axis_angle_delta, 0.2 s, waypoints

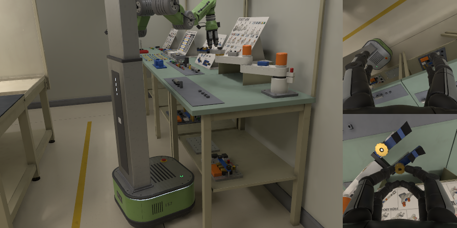R 458 -15 1020, 8 -3 -100, 38 92 0, 18, tips 18 -16 147, 18 17 146, -18 6 143, -18 -6 143. L 22 539 992, 0 0 -100, 68 73 0, 126, tips 18 74 147, 18 -74 147, -18 -74 147, -18 74 147. Base. Camera -643 -1604 1196, 42 85 -30, 89 -46 -4

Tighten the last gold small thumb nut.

right position: -0.4 -0.6 0.0; rotation: 0.00 0.00 -1.00 27.2; gripper: 0.3; thumb: 0.0 1.2 -0.5; index: 0.0 -1.4 -0.5; middle: 0.0 -0.3 -0.1; ring: 0.0 0.3 -0.1
left position: 0.0 0.0 0.0; rotation: 0.86 0.52 0.03 0.1
base: 0.0 0.0 0.0
